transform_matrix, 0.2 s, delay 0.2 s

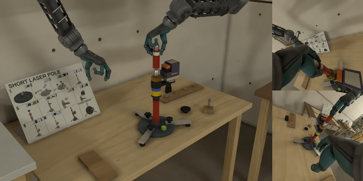R 29 -356 294, 0 0 -100, 62 78 0, 57, tips 15 11 124, 24 82 125, 7 83 125, -10 40 66. L 173 -129 400, 0 0 -100, 80 59 0, 24, tips 15 -25 124, 24 -64 125, 6 -64 126, -10 -43 56. Base. Camera 1109 -988 805, -71 56 -42, 63 78 -2
right matrix: -0.784 0.621 -0.002 0.029 0.621 0.784 -0.001 -0.356 0.001 -0.002 -1.000 0.294; gripper: 0.057; thumb: 0.015 0.011 0.124; index: 0.024 0.082 0.125; middle: 0.007 0.083 0.125; ring: -0.010 0.040 0.066
left matrix: -0.595 0.804 -0.001 0.173 0.804 0.595 0.001 -0.129 0.001 0.000 -1.000 0.400; gripper: 0.024; thumb: 0.015 -0.025 0.124; index: 0.024 -0.064 0.125; middle: 0.006 -0.064 0.126; ring: -0.010 -0.043 0.056
base: 0.000 0.000 0.000

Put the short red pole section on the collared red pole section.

right thumb: 0.014 0.010 0.124; index: 0.023 0.083 0.125
left matrix: -0.595 0.804 0.000 0.174 0.804 0.595 0.001 -0.129 0.001 0.001 -1.000 0.391; gripper: 0.009; thumb: 0.017 -0.045 0.119; index: 0.022 -0.054 0.122; middle: 0.005 -0.054 0.122
